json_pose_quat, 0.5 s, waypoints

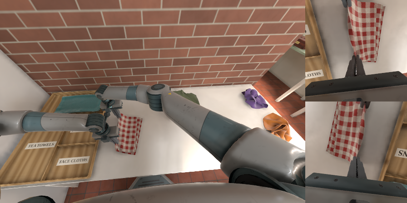R 589 192 875, 0 -10 -99, 2 99 -10, 2. L 400 195 876, 0 -11 -99, -2 -99 11, 4. Base. Head -7 51. Camera 132 -5 1580, 63 -7 -78, -11 -99 0
{"right": {"position": [0.589, 0.192, 0.875], "rotation": [0.002, -0.010, -0.999, 0.051], "gripper": 0.002}, "left": {"position": [0.400, 0.195, 0.876], "rotation": [0.055, 0.998, -0.009, 0.001], "gripper": 0.004}, "base": [0.000, 0.000, 0.000], "head": [-0.114, 0.884]}

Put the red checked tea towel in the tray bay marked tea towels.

{"right": {"position": [0.590, 0.191, 0.875], "rotation": [0.001, -0.009, -0.999, 0.050], "gripper": 0.000}, "left": {"position": [0.399, 0.195, 0.876], "rotation": [0.054, 0.998, -0.009, 0.000], "gripper": 0.003}, "base": [-0.008, 0.063, 0.000]}
